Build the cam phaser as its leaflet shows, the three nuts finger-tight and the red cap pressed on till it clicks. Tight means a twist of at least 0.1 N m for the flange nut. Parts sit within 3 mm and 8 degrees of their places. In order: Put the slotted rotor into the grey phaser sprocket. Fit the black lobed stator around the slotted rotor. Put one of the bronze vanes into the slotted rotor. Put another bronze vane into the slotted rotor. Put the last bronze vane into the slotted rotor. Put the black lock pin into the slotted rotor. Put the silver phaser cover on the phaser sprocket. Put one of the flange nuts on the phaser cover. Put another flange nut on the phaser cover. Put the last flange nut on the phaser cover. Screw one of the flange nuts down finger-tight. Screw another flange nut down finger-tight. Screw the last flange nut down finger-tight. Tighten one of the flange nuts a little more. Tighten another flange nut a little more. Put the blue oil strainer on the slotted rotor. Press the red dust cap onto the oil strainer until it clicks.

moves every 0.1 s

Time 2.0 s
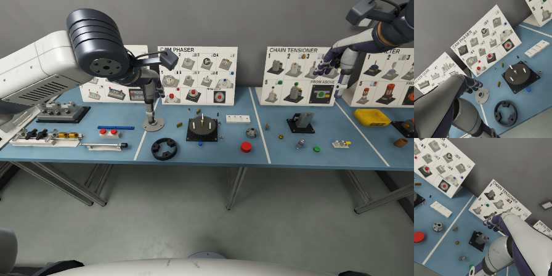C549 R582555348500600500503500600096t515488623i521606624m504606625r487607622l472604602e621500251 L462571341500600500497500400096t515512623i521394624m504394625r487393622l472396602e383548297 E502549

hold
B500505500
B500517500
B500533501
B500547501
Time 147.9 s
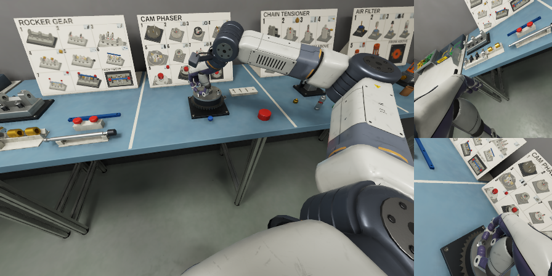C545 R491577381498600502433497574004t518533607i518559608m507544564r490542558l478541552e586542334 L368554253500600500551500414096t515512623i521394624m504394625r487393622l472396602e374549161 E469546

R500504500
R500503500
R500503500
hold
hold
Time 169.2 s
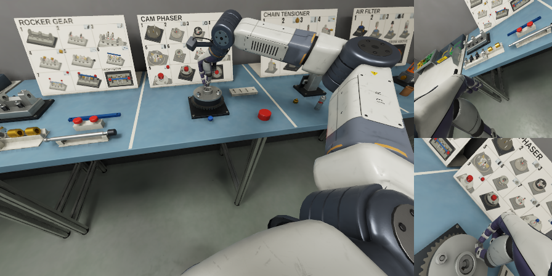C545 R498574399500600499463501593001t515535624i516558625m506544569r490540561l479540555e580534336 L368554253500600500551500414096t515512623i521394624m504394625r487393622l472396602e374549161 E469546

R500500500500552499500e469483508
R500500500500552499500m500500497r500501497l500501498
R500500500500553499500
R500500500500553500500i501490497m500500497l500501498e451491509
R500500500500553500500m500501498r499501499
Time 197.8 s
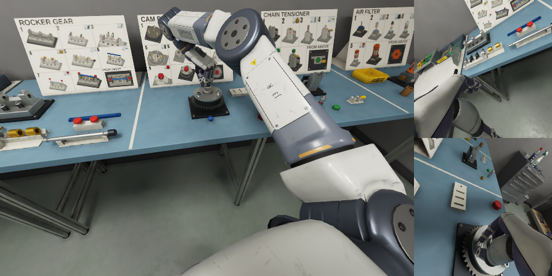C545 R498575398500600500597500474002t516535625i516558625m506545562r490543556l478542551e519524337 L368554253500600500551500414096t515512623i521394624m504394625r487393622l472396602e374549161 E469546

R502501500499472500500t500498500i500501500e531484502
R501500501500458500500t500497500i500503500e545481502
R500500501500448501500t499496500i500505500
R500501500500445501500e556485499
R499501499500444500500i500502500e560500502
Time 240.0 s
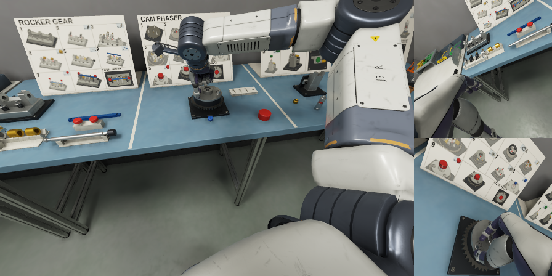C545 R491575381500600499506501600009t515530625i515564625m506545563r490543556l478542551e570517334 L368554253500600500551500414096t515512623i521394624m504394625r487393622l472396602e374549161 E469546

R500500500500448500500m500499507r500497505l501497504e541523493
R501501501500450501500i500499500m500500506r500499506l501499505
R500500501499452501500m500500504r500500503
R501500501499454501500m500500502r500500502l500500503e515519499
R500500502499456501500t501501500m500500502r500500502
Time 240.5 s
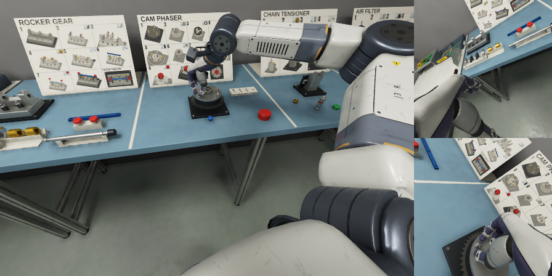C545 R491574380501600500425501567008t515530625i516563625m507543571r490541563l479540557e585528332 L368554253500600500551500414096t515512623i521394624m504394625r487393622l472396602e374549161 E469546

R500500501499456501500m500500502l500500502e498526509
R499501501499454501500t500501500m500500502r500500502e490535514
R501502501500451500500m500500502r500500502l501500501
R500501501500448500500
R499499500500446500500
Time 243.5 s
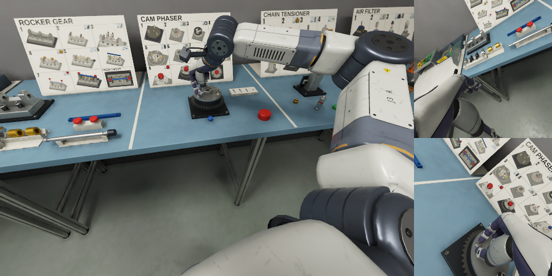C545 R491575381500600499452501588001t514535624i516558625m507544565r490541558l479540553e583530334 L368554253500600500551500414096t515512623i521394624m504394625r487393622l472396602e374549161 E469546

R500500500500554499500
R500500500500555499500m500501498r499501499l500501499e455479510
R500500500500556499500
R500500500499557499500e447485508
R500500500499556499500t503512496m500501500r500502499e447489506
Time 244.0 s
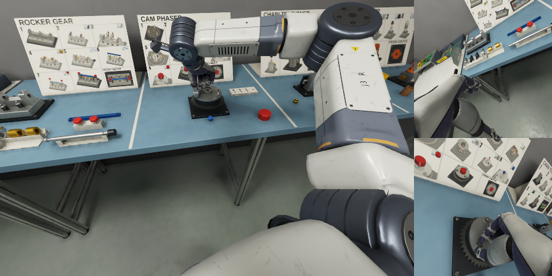C545 R491575381499600500547501588002t514535625i516558625m507544563r490542556l478541551e561521338 L368554253500600500551500414096t515512623i521394624m504394625r487393622l472396602e374549161 E469546

R500500499499556499500e447486501
R500500499499557499500e448486497
R499500499499555500500e453494497
R499500499499549500500e461498497
R500500500500541500500e470501498
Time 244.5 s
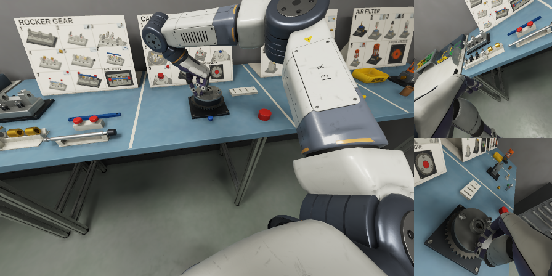C545 R491574380499600500599501512002t515535624i516558625m507545563r490543556l478542551e538516338 L368554253500600500551500414096t515512623i521394624m504394625r487393622l472396602e374549161 E469546

R500500500500533499500e475500497
R500500500500525500500e481498496
R500499500500514500500
hold
hold
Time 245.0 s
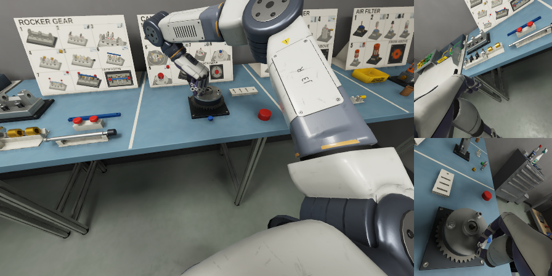C545 R491574380500600501597500474002t514535624i516558625m507545563r490543556l478542551e529516336 L368554253500600500551500414096t515512623i521394624m504394625r487393622l472396602e374549161 E469546

hold
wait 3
Rt505513496
hold
hold
Rt502506498i500495498
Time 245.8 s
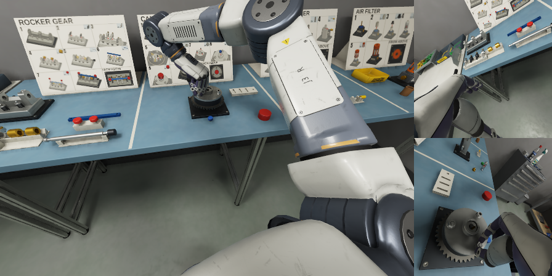C545 R491575380500600501597500475002t515535624i516558625m507545563r490543556l478542551e529516336 L368554253500600500551500414096t515512623i521394624m504394625r487393622l472396602e374549161 E469546

R500497500500499500500t499500500i500499500
R500494500500493500500t500498500i500502500
R500489499500484500500t500496500i500504500e506487495
R500485499500470500500t500493500i499507500m500500502r500499502l500499502e514480492
R502483500500460500500t500494500m500498506r500496503l500499504e524478491
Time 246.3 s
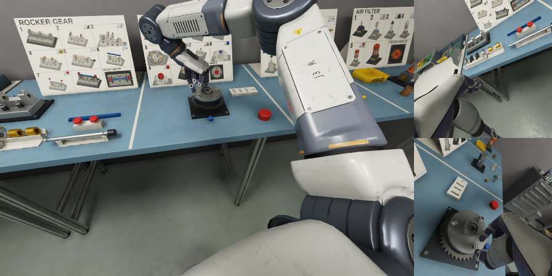C545 R491570380500600500600500506010t514529624i516564625m507545564r490542557l478541552e532511334 L368554253500600500551500414096t515512623i521394624m504394625r487393622l472396602e374549161 E469546

R509485502499466500500t501497500m500499504r500499505l500499503e528483493
R515489503500476500500m499499507r500499503l501498503e529488495
R514495503500471500500r500501505l501498503e535491495
R510498502500457500500m500500505r500499505l501499503e545493494
R508499501500448500500m500500502e555504497
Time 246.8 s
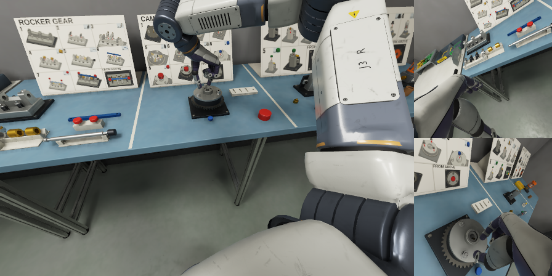C545 R497566381500600500576500565013t515527624i515566626m506543572r490540564l479539558e550505331 L368554253500600500551500414096t515512623i521394624m504394625r487393622l472396602e374549161 E469546

R508499501500446501500m500500502r500500502l500500502e562518500
R508500501500446501500r500500501e563530501
R508500502500446500500r500500501
R508500502500446500500
R507500501500447500500m500500501
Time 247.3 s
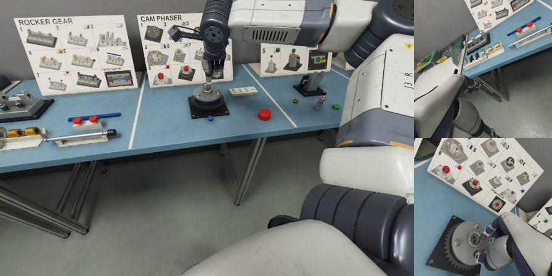C545 R501565382501600499488501599012t515527624i515566626m506543574r490540566l478539559e580518330 L368554253500600500551500414096t515512623i521394624m504394625r487393622l472396602e374549161 E469546

R507501501500449501500e538527490
R507501502500450501500e529525492
R507501502499452501500e518521496
R506501502499453501500
R505500502500452501500e500522507
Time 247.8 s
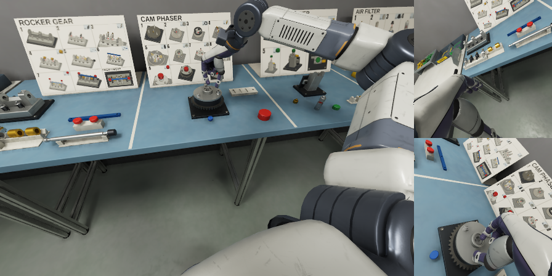C545 R504566383501600500416501554012t515527624i515566626m506543574r490540566l478539559e593530327 L368554253500600500551500414096t515512623i521394624m504394625r487393622l472396602e374549161 E469546

R505501502500450500500e490522513
R506502502499448500500
R505501501499447500500
R505500501500446500500
R504501501500445500500e456496520
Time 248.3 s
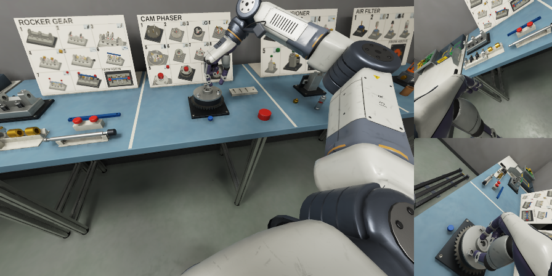C545 R507566383500600501407501463012t515527624i515566626m506543574r490540566l478539559e582536336 L368554253500600500551500414096t515512623i521394624m504394625r487393622l472396602e374549161 E469546

R504502501499445500500e450491518
R504501501499446499500
R503501500500452499500e451494512
R502503500500465499500e464486505
R503503500500475498500e472474498
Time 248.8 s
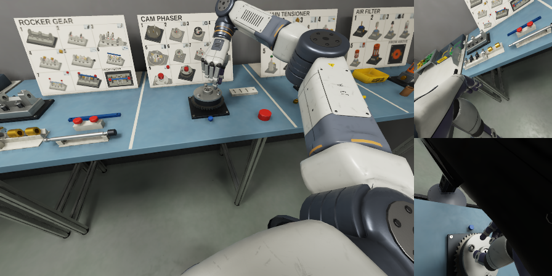C545 R509567384499600500462500408012t515527624i515566626m506543574r490540566l478539559e560532342 L368554253500600500551500414096t515512623i521394624m504394625r487393622l472396602e374549161 E469546

R503503500500480498500e473467494
R503506500500486499500e481477495
R502511501e494496499
R502514501500498500500e503508502
R501512501e505510502
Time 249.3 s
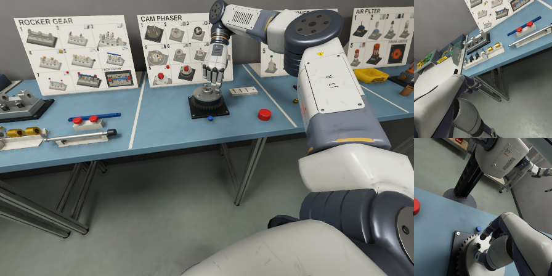C545 R510572384500600500478500402012t515527624i515566626m506543574r490540566l478539559e553525341 L368554253500600500551500414096t515512623i521394624m504394625r487393622l472396602e374549161 E469546

R500508500
hold
hold
hold
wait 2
Rt500505500i500494500
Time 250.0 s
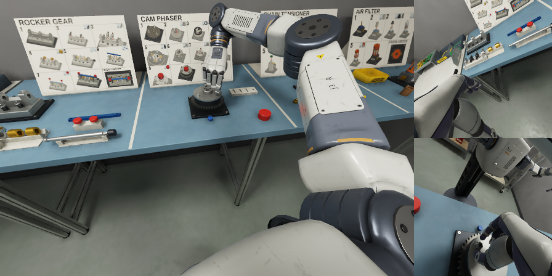C545 R510573384500600500478500402012t515527624i515566626m506543574r490540566l478539559e554527342 L368554253500600500551500414096t515512623i521394624m504394625r487393622l472396602e374549161 E469546

R500500500500501500500
R500500500500502500500t500505500i500494500
R500500500500503500500t500505500i501494500
R500500500500506500500t500504500i501494500e508506501
R500500500500511500500t500502500i501494500
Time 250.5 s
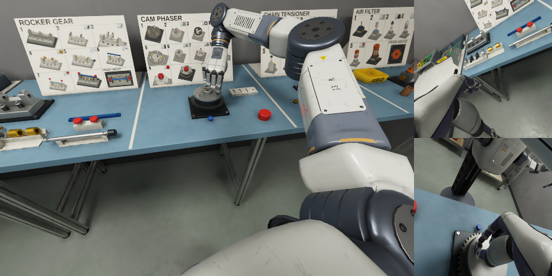C545 R510573384500600500471500404003t515533625i516558626m506543574r490540566l478539559e555528342 L368554253500600500551500414096t515512623i521394624m504394625r487393622l472396602e374549161 E469546

R501501500500521500500t500504498i500495498m500500499
R500501500500531500500t501508497i501491496m500500497r500500498l500501498
R501500501500543500500t502513496i502488495r500500497l501501497
R501500501500552500500i502489496m500500497e555508484
R501499501501557500500t503511497m500500497r500500497l501501498
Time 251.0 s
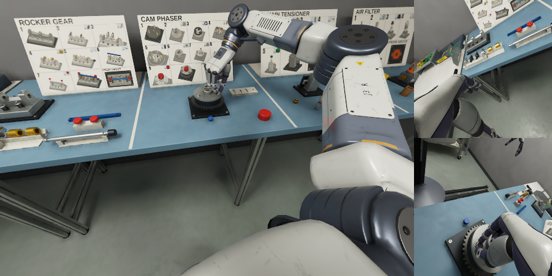C545 R510574384502600500416501446001t514535624i516558626m506543571r490540563l479540556e573530338 L368554253500600500551500414096t515512623i521394624m504394625r487393622l472396602e374549161 E469546

R501499501501558501500m500500497r500500497l501500498
R501499500501555501500m500500497l500500498
R501500500501553501500t502510497m500500497r500500497l500500498
R501500500501550501500e527496480
R501499500501548501500m500500497r500501497l500501498
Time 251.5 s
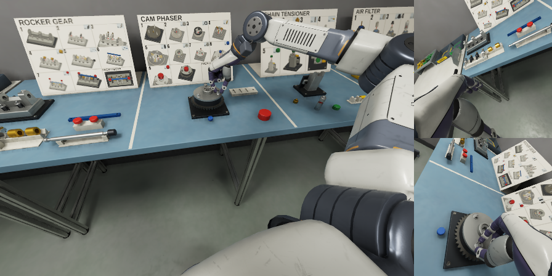C545 R510574384501600500407501537001t515535624i516558626m506544567r490540559l479540553e594531326 L368554253500600500551500414096t515512623i521394624m504394625r487393622l472396602e374549161 E469546

R501499500500546501500
R501500500500545500500m500500497l500501498e504495495
R501500500500545500500m500501498r499501498e497500502
R501500500501548499500e490505510
R501500500501552499500
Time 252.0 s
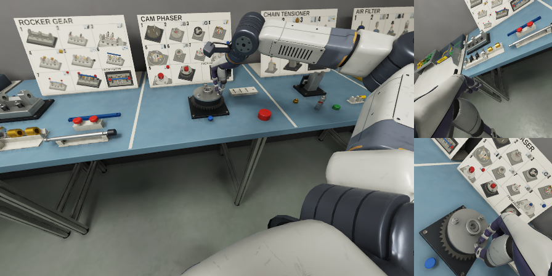C545 R510574384500600499466501594001t515535624i516558626m507545564r490542556l478541551e596530325 L368554253500600500551500414096t515512623i521394624m504394625r487393622l472396602e374549161 E469546

R500500500500555499500m500501499r500502499l500501500
R500499499500556499500
R500500500500557499500
R500500500500557499500e450479515
R500500499500557499500e448480512
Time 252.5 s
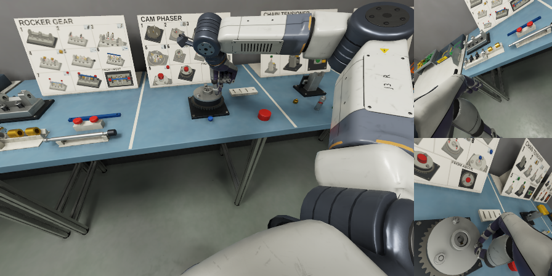C545 R510574384499600499561501579002t515534624i516558626m507546563r490543556l478542551e575521334 L368554253500600500551500414096t515512623i521394624m504394625r487393622l472396602e374549161 E469546

R500499499500557499500
R500500500500558499500e452497511
R500500500499558500500e454495507
R500500499500557500500e457491502
R500500499500557499500e457488498
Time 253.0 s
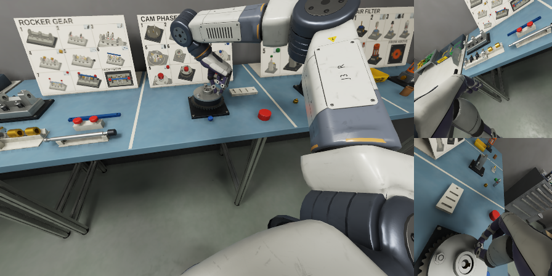C545 R510574384499600500599501487002t515534624i516557626m507546563r490543556l478542551e552516338 L368554253500600500551500414096t515512623i521394624m504394625r487393622l472396602e374549161 E469546

R500499500500542499500e468491497
R500499501500520500500
R500499500
hold
hold
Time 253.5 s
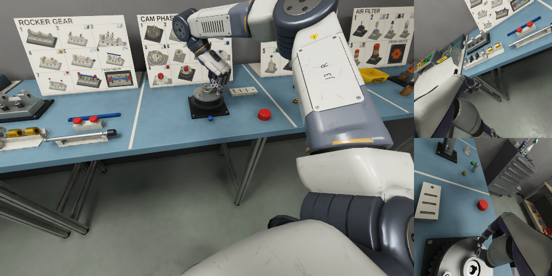C545 R510573384500600500592500460002t515534624i516557626m507546563r490543556l478542551e543514337 L368554253500600500551500414096t515512623i521394624m504394625r487393622l472396602e374549161 E469546

R500500500500496500500t501505499i500495499
R500500500500490500500t500499500i500501500
R500500500500477500500t500497500i500502500e509490495
R501500500500461500500t500496500i500504500
R501499500500451500500
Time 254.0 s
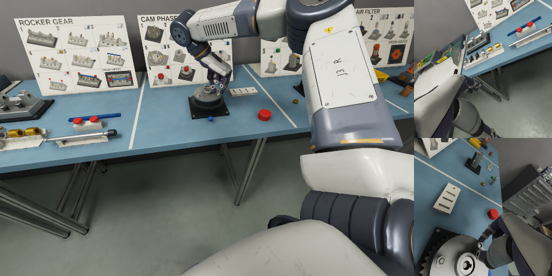C545 R510574384500600500600500501007t515531624i516561626m507545563r490543556l478542551e548511335 L368554253500600500551500414096t515512623i521394624m504394625r487393622l472396602e374549161 E469546

R500499500500447500500t500499500i500503500m500500501e535489490
R500500500500447501500m500498503r500498504l501498502e542499492
R500501500500446501500m500499504r500499503l500499503e550513496
R500500500500447500500i499501500m500499507r500498507l501498505e554524497
R500500500500447500500m500500504r500500504l500499503e554531496
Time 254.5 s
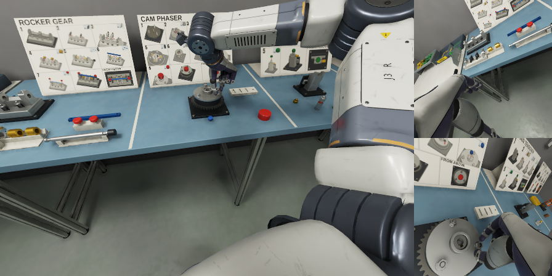C545 R510573384500600499555501583008t515530624i516563626m507544569r490541561l478540555e570513332 L368554253500600500551500414096t515512623i521394624m504394625r487393622l472396602e374549161 E469546

R501500500500447500500r500500504
R501500501500447501500m500500502r500500502l500500502
R500500500500447501500r500500502
R500501500500446501500r500500502e535524486
R500501501500448501500m499500502r500500502l500500502
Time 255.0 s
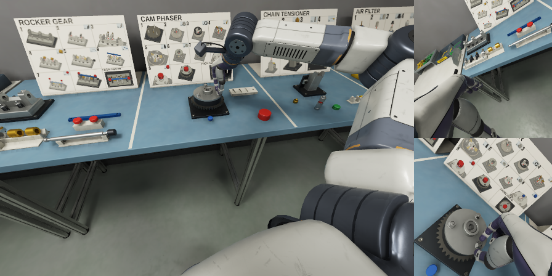C545 R510574384501600499463501593008t515530624i515564626m507544571r490541565l478540558e593528327 L368554253500600500551500414096t515512623i521394624m504394625r487393622l472396602e374549161 E469546

R501500501500451501500m499500502r500499501
R501500501500453501500m500500502r500499501
R500500501499454501500m500500502l501499501
R500501501499453500500e492514510
R499501500499451500500
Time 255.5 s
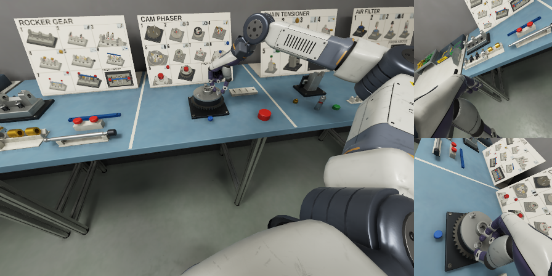C545 R510573384501600500406501533008t515530624i515564626m506544574r490540566l479539560e596536327 L368554253500600500551500414096t515512623i521394624m504394625r487393622l472396602e374549161 E469546

R500501500499448500500
R499500500500446501500
R499500500500445501500
R499501500499447500500
R499501500499450499500e451497520
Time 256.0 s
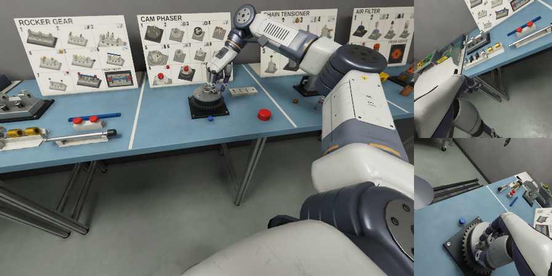C545 R510574384500600500418500442008t515530624i515564626m506544574r490540566l479539560e579538337 L368554253500600500551500414096t515512623i521394624m504394625r487393622l472396602e374549161 E469546

R499500499500467499500
R500499499500487499500
hold
hold
hold
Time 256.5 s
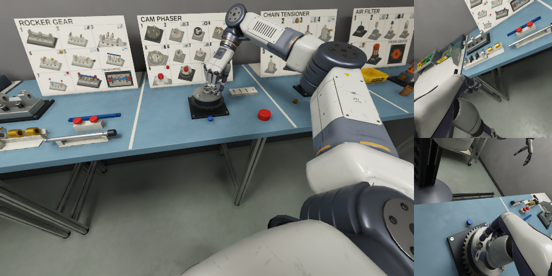C545 R510574384500600500432500427008t515530624i515564626m506544574r490540566l479539560e570538341 L368554253500600500551500414096t515512623i521394624m504394625r487393622l472396602e374549161 E469546

hold
R499500500
R499501501
hold
hold
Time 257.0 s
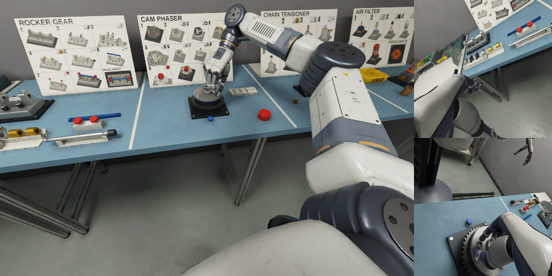C545 R510574384501600500431501427008t515530624i515564626m506544574r490540566l479539560e570538341 L368554253500600500551500414096t515512623i521394624m504394625r487393622l472396602e374549161 E469546

hold
R500500499500501500500t500505500i501493500
R500500500500502500500
R500500500500505500500t500505500i501493499
R500500500500509500500t500501500i500495500
R501500500500518500500t501505499i501493498m500500499r500500499l500500499
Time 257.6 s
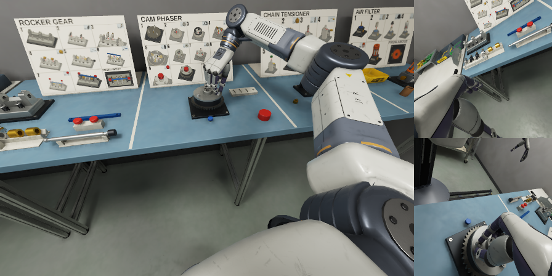C545 R509574384501600500426501432003t515533625i516558626m506544574r490540566l479539560e572538340 L368554253500600500551500414096t515512623i521394624m504394625r487393622l472396602e374549161 E469546

R501500501500527500500t501510497i501490496m500500497r500500497l500500498e526498489
R501500501500540500500t502513496i502487495l501500497
R501500501501550500500t502512496m500500497r500500497
R501499500501555501500m500500497r500500497l501501497
R501499500501554501500m500500497r500500497e535498477
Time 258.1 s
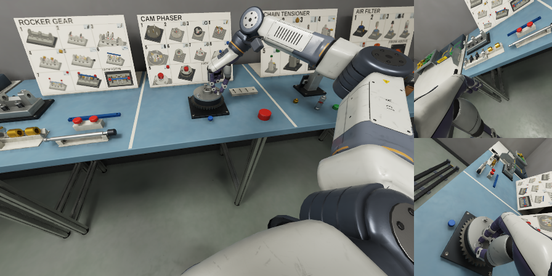C545 R510574384502600500400502499001t515535624i516558626m506544570r490540562l479539556e590538332 L368554253500600500551500414096t515512623i521394624m504394625r487393622l472396602e374549161 E469546

R501499500500552501500t502510497m500500497r500500497l500500498
R500499500501549501500m500500497r500500497l500500498
R500500500501548500500
R500500500500548500500m500500497r500501497l500501498
R500499499500550500500e492486503
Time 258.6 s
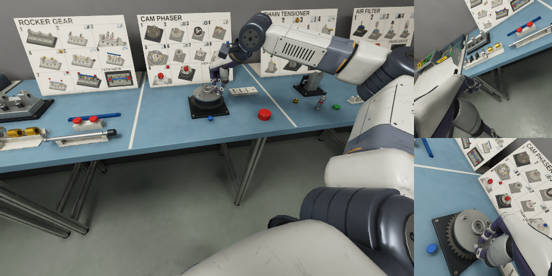C545 R510574384500600499436501577001t514535624i516557626m506544566r490540558l479540553e597536326 L368554253500600500551500414096t515512623i521394624m504394625r487393622l472396602e374549161 E469546

R500499499501552500500
R500500499501553499500m500501498r499501499l500501499
R500500499500555499500e463476516
R500500500500556499500
R500499500500557499500m500500499r500502499l500501499
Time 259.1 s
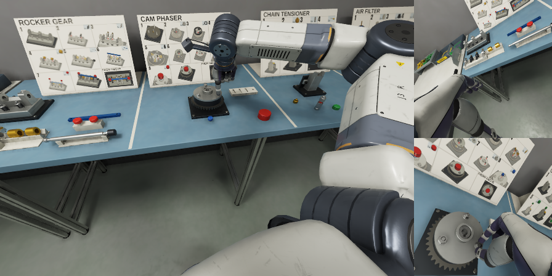C545 R510574384499600499527501596002t514534624i516557626m506545564r490542557l478541552e583526332 L368554253500600500551500414096t515512623i521394624m504394625r487393622l472396602e374549161 E469546

R499500499499557499500e449484516
R499500499499556499500e449484512
R499500499499557498500e448485509
R499500499499556498500e451485505
R499500500499556499500e454489503
